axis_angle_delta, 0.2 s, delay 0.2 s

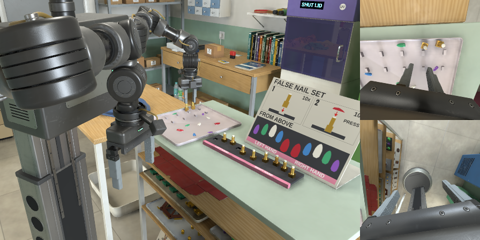R 361 -135 1098, 0 0 -100, 0 -100 0, 110. L 53 726 931, 0 -1 -100, 66 75 -1, 34. Base. Camera 754 -617 1489, -45 80 -40, 87 49 -1

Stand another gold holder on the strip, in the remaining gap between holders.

right position: 0.0 0.0 0.0
left position: -3.7 3.4 -0.8; rotation: 0.25 0.00 -0.97 3.1; gripper: 3.5
base: 0.0 0.0 0.0
